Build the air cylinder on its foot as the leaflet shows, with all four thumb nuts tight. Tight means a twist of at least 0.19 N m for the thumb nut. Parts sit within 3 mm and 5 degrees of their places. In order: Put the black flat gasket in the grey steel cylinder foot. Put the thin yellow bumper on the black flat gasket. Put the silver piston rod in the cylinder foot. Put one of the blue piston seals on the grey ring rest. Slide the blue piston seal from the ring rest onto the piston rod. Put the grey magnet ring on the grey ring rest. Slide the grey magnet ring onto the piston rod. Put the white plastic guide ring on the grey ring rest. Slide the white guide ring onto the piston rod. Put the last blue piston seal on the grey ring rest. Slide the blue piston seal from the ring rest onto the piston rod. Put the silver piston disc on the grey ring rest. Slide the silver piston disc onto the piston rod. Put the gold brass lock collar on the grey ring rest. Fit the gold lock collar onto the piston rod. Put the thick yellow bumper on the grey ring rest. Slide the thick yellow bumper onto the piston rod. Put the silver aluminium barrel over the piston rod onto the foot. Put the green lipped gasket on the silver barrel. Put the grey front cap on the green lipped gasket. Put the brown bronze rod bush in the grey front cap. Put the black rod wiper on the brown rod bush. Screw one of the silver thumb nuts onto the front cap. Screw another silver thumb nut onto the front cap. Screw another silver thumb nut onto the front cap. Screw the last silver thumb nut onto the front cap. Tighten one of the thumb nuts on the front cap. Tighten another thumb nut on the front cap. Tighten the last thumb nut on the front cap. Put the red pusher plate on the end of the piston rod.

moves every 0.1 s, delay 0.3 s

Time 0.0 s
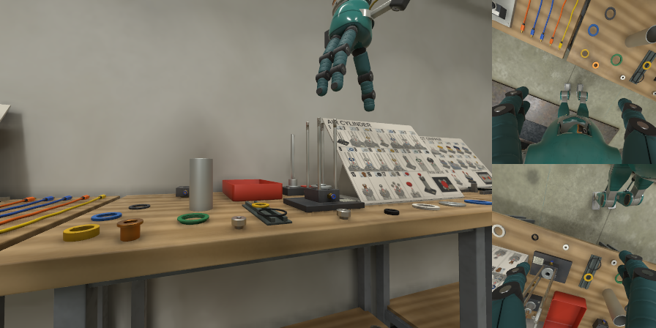C499 R541469328500600500420500440126t500425646i512574647m488574647e597420279 L440444292500600500580500560126t500575645i512426647m488426647e405421236 E463499

hold
R500498500 L500497500
R500492499e501492498 L501491499e502492498
R501484499501500500500e501482496 L502484498501500501500e503483497
R501477499501500501500e500475495 L501477498e504477496
R501473499e498472494 L501473499e506476497
R501472499e498471494 L501471499e508475497
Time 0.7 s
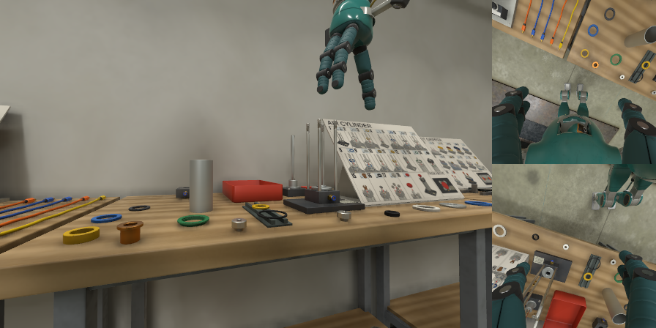C499 R542469327500600501420500440126t500425646i512574647m488574647e598419278 L440443291499600501580500560126t500575645i512426647m488426647e407420235 E463499

R500476500501500500500e499473496 L501474499501500500500e506477496
R500479499e501475497 L501478499e505479496
R501479499e501475497 L501479499e506479496
R501479500500500501500e502475498 L500479499500500501500e507478495
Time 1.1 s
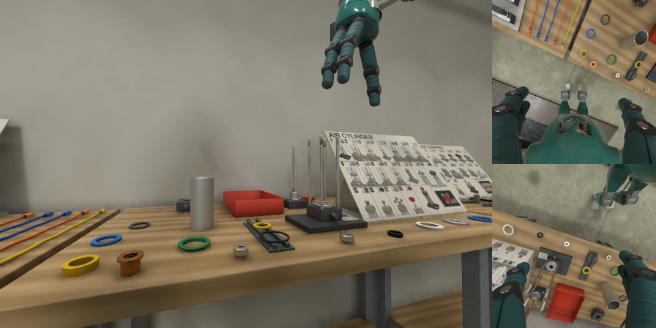C499 R543468326499600502420500440126t500425646i512574647m488574647e598418275 L442441290499600502580500560126t500575645i512426647m488426647e410420232 E463499

R500480500e502475499 L500480499e507479495
R500480499e502475499 L501480500e508480495
R500480500e501475499 L500481500e510480495
R500482501e500475499 L499483501e511482494
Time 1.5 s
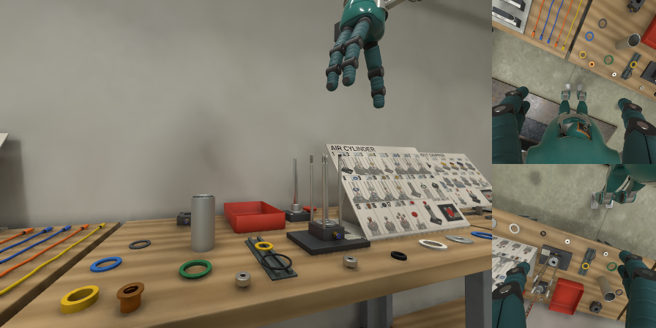C499 R544470324498600502420500440126t500425646i512574647m488574647e599418273 L443443288498600502580500560126t500575645i512426647m488426647e414422229 E463499

R499486501e498475500 L498487502e514484494
R498492502499500499500e494475500 L498493504499500499500e516486493
R498500503e491483501 L497501505499500498500e511494498
R498504503499500499500 L496506504499500499500
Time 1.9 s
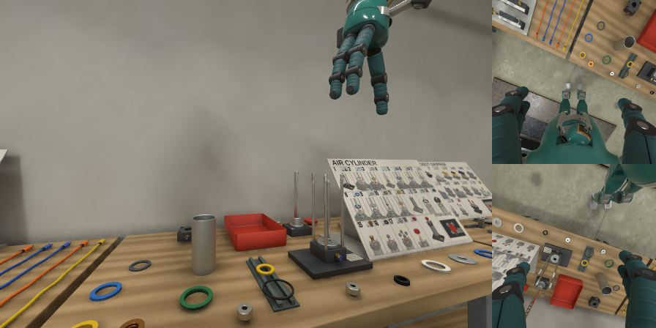C499 R544474324498600502420500440126t500425646i512574647m488574647e599420271 L443448287498600502580500560126t500575645i512426647m488426647e420426226 E463499

L497505503
L500497500
hold
L502497497500500500500
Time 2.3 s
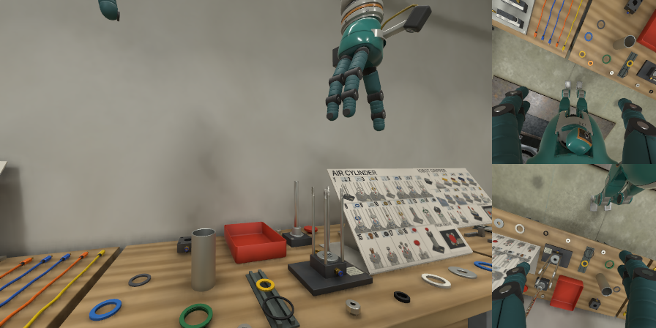C499 R544479325500600500420500440126t500425646i512574647m488574647e596420272 L442454289500600500580500560126t500575645i512426647m488426647e423430226 E463499

E495512
E484537
E473565
E467579
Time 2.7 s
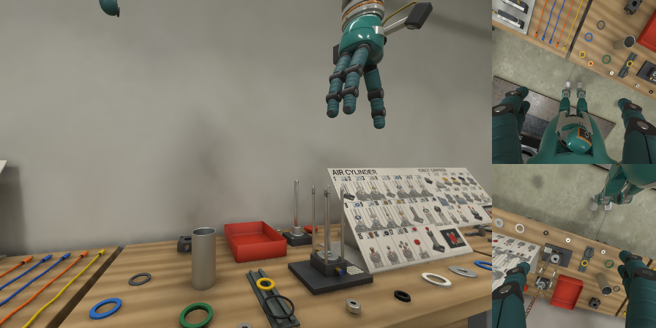C499 R543478325500600500420500439126t500425646i512574647m488574647e596419272 L442453288500600500580500561126t500575645i512426647m488426647e423429225 E463500

E472569
L500499500
hold
hold
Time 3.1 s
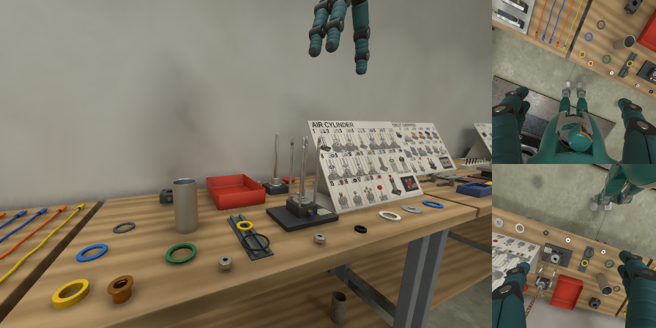C516 R531471329500600500428500430126t500425646i512574647m488574647e590412283 L435446281500600500572500570126t500575645i512426647m488426647e424422216 E456516

hold
hold
hold
R500500500
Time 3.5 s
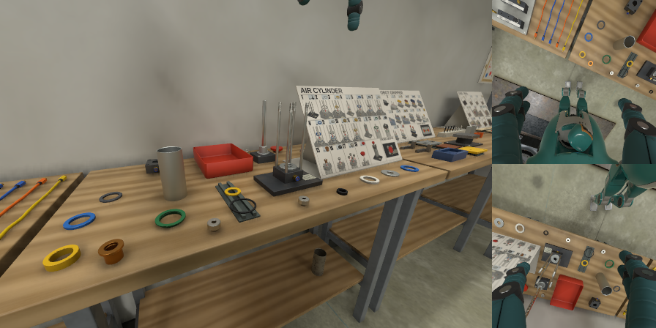C519 R528469330500600500430500428126t500425646i512574647m488574647e589410286 L433444279500600500570500572126t500575645i512426647m488426647e424420214 E454520

B500499499
B502495494
B504489485
B506482477
B507476469
B509471463
B510468459
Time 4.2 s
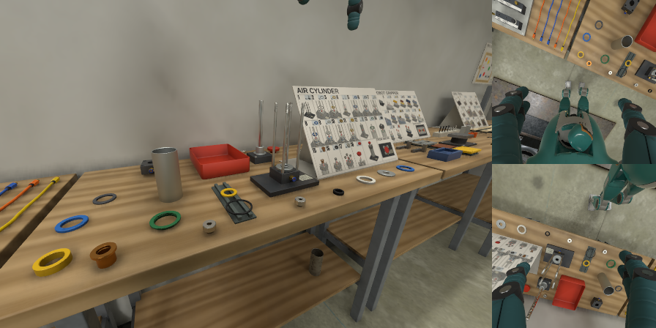C519 R528469330500600501430500428126t500425646i512574647m488574647e590410287 L433444279500600500570500572126t500575645i512426647m488426647e425420216 E454520

B510466457
B510465456
B510466456
B510468459
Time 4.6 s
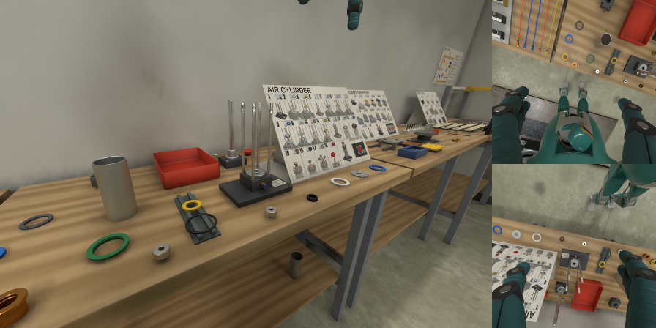C519 R528469330500600500430500428126t500425646i512574647m488574647e591410286 L433444279500600500570500572126t500575645i512426647m488426647e425420217 E454520

B509471463
B507476469
B505482476
B504488484
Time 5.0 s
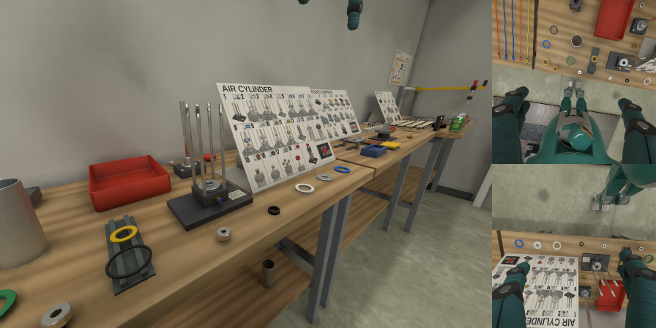C520 R528469330500600500430500428126t500425646i512574647m488574647e590410286 L433444279500600500570500572126t500575645i512426647m488426647e425420216 E454520

hold
hold
hold
hold
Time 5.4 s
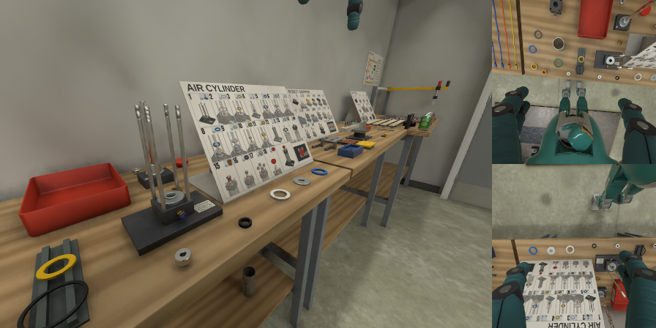C520 R528469330499600500430500428126t500425646i512574647m488574647e588410285 L433444279500600500570500572126t500575645i512426647m488426647e424420214 E454520

hold
hold
hold
hold
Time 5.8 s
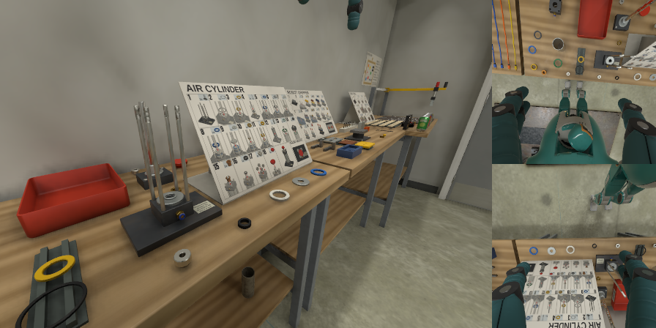C519 R528469330500600500430500428126t500425646i512574647m488574647e589410286 L433444279500600500570500572126t500575645i512426647m488426647e424420214 E454520

hold
hold
L502510500502499502500t500497500i500503500m500503500e494498493
L504521500503498505500t500489500i500511500m500511500e490497486
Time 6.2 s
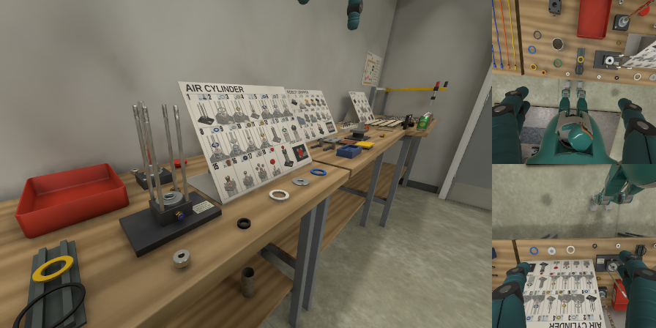C519 R528469330500600500430500428126t500425646i512574647m488574647e589410286 L433444279500600500570500572126t500575645i512426647m488426647e424420214 E454520

L504529500504497506500t500488500i500512500m500512500e491495484
L504533501505496507500t500490500i500511500m500511500e492496485
L504539501506495510500t500493500i500511500m500511500
L504548501507495512500t500494500i500511500m500511500
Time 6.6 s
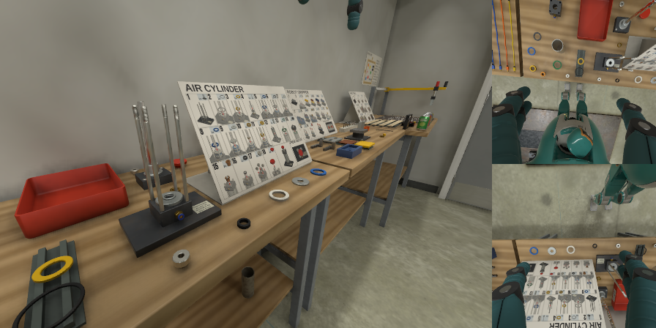C520 R528469330500600500430500428126t500425646i512574647m488574647e589410286 L434450279495600503568501573117t500568646i512434647m488434647e421419209 E454520

L505552502508494514500t500494500i500511500m500511500
L506553502508493516500t500494500i500511500m500511500
L507554501508493517500t500493500i500510500m500510500
L508555501508493517500t500492500i500504500m500504500e513503520
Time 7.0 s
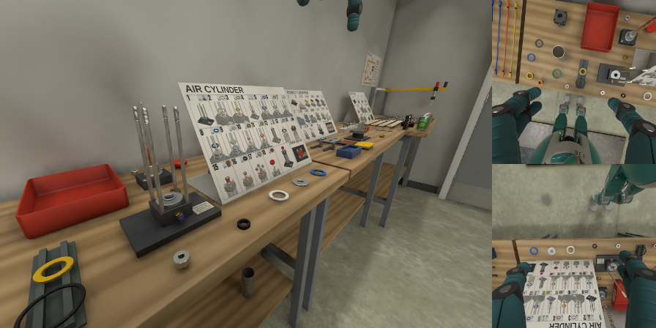C520 R528470330500600500430500428126t500425646i512574647m488574647e589410286 L436469280479597511562505578093t500558646i512447647m488447647e417421206 E454520

L508555501508492518500t500491500i500504500m500504500
L507555502508492518500t500495500i500500499m500500499
L508556503507492518500i500507499m500507499
L508558503506492518500i500501500m500501500
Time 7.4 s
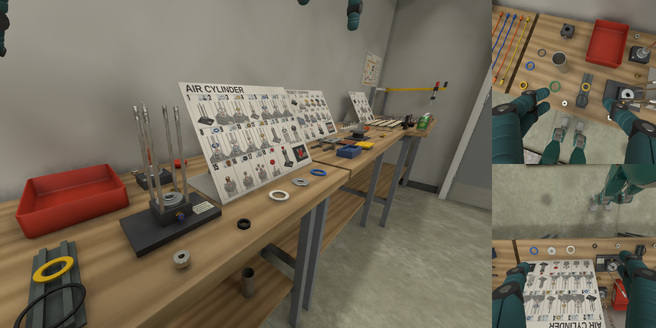C519 R528469330500600500430500428126t500425646i512574647m488574647e589410286 L438493281453586518551510585075t500549646i512457647m488457647e423422215 E454520

L507555501505493517500t500497499
L505550500504494515500
L504545500503495513500t500492499i500506499m500506499
L504541501503496511500t500499500i500499500m500499500
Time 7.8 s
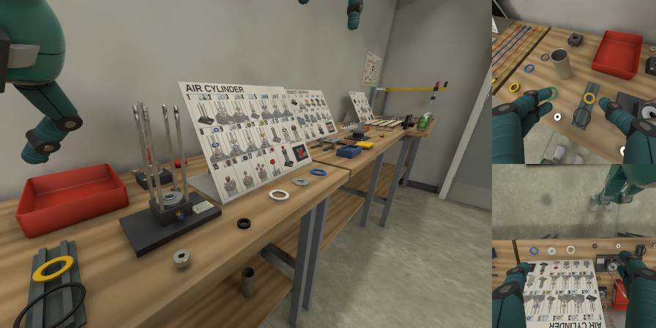C520 R528469330500600500430500428126t500425646i512574647m488574647e589410286 L441517282429568519538514592068t500546646i512460646m488460646e437435234 E454520

L503536502502497509500
L503530502501497508500
L502524501501498505500t500501500i500499500m500499500
L501520500501499503500
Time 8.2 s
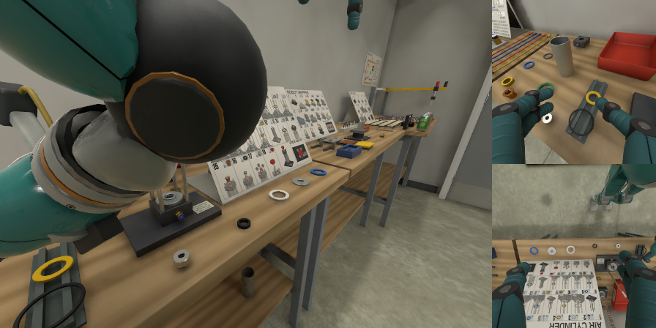C520 R528469330500600500430500428126t500425646i512574647m488574647e589410286 L442536282417553516528515595062t500541645i512461646m488461646e449453244 E454520

L500512500
L500504500
hold
hold
